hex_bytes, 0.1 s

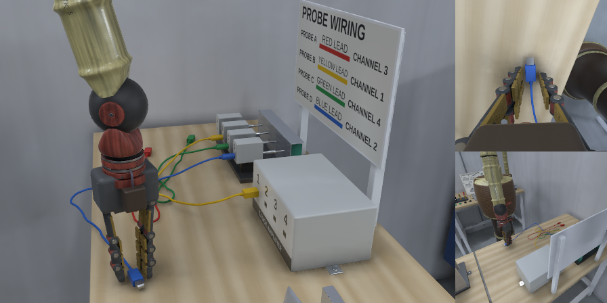R -156 490 647, -1 100 0, -87 -1 -50, 28. Camera 515, 0 40 92, 100 0 0

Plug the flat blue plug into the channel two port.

8017FC80C800800800C9A
